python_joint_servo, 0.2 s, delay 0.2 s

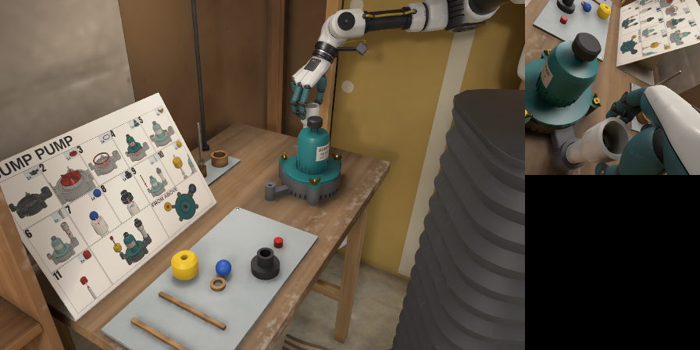R joints -9 67 102 90 -57 -44, 389 -428 964, 0 0 -100, 68 73 0, 51, tips 11 15 124, 24 83 126, 5 80 125, -10 40 62, -21 39 56. Torso joints 462. Base. Camera 441 643 1410, 6 -85 -52, -100 -7 0
arm.servo_j([-0.155, 1.165, 1.780, 1.573, -1.001, -0.773])
arm.gripper.move(0.051)
arm.move_thumb(0.011, 0.015, 0.124)
arm.move_index(0.024, 0.083, 0.126)
arm.move_middle(0.005, 0.080, 0.125)
arm.move_ring(-0.010, 0.040, 0.062)
arm.move_little(-0.021, 0.039, 0.056)
torso.move(0.462)
base.move(0.000, 0.000, 0.000)

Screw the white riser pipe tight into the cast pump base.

arm.servo_j([0.287, 0.847, 1.472, 1.478, -1.779, -1.493])
arm.gripper.move(0.061)
arm.move_thumb(0.014, 0.009, 0.124)
arm.move_index(0.024, 0.085, 0.126)
arm.move_middle(0.006, 0.085, 0.125)
arm.move_ring(-0.010, 0.040, 0.065)
arm.move_little(-0.022, 0.039, 0.059)
